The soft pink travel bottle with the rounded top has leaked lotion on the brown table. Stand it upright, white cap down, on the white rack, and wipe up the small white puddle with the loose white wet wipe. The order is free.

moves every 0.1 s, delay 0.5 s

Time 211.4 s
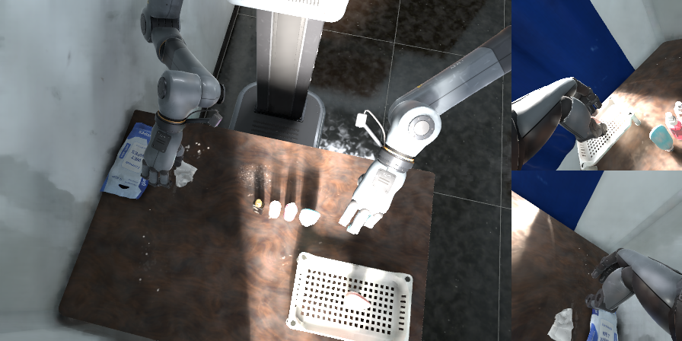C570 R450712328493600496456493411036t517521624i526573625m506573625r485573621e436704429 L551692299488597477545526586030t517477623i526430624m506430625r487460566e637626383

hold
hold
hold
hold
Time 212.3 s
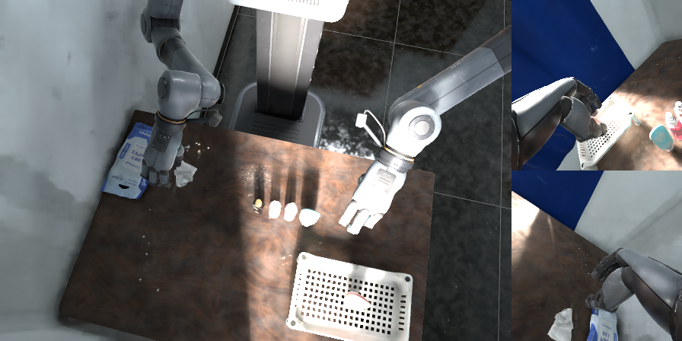C570 R450712329493600496456493411036t517521624i526573625m506573625r485573621e436704429 L551692299488597477545526586030t517477623i526430624m506430625r487460566e637626383

done
